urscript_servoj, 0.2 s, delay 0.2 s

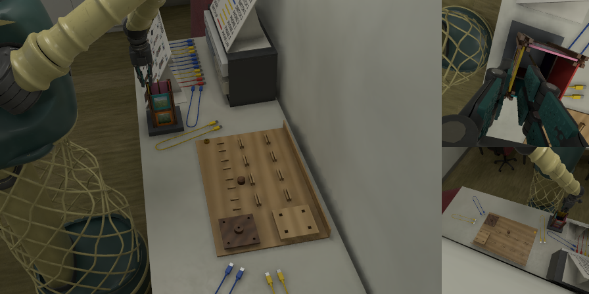R joints 120 -1 54 124 -79 -44 26, 449 152 1061, 0 0 -100, 100 -10 0, 18. Torso joints 838. Base. Camera 367 -1327 2068, 17 70 -70, 96 -29 -5
servoj([2.1021, -0.0172, 0.9338, 2.1576, -1.3872, -0.7735, 0.4458])
rq_move(214)
set_torso([0.838])
set_base([0.000, 0.000, 0.0000])

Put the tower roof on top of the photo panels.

servoj([2.1832, 0.0913, 1.0107, 2.1971, -1.2603, -0.8571, 0.3362])
rq_move(141)
set_torso([0.837])
set_base([0.000, 0.000, 0.0001])
